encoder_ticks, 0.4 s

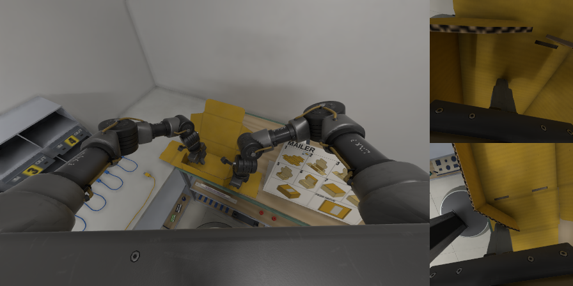R joints 74 16 -116 110 -60 -28 114, 379 -103 65, 5 9 -99, 91 -41 1, 0. L joints 65 10 -99 65 -60 -3 28, 509 60 26, -10 -23 -97, 91 -41 0, 0. Torso joints 872. Base. Head -1 54. Camera 120 -2 758, 58 -1 -81, -2 -100 0
2886,2233,728,3299,1362,1734,3342,0,2793,2164,917,2786,1364,2010,2365,0,872,0,0,2048,2035,2668

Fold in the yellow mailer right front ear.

2898,2221,725,3277,1370,1755,3334,0,2789,2161,914,2776,1367,2013,2359,0,869,0,0,2048,2035,2668
